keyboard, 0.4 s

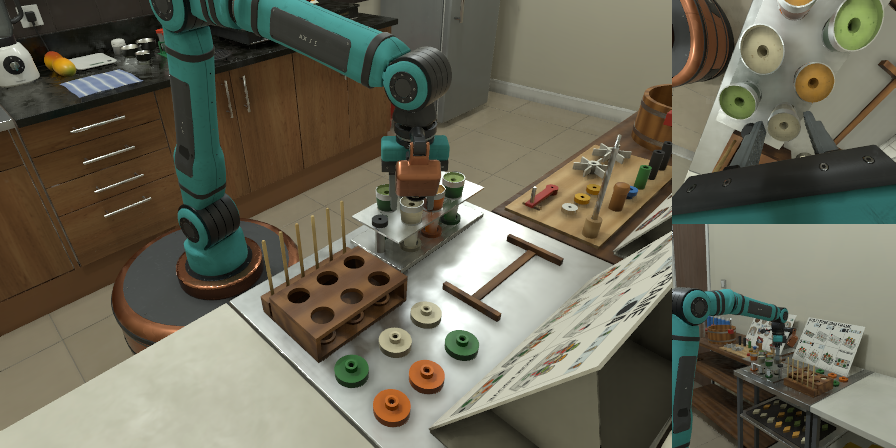R 113 459 733, 0 100 0, 100 0 -7, 54. Camera 570, -3 56 83, 100 5 0

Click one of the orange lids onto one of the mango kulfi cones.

> a3 r16 s37 e1 x4
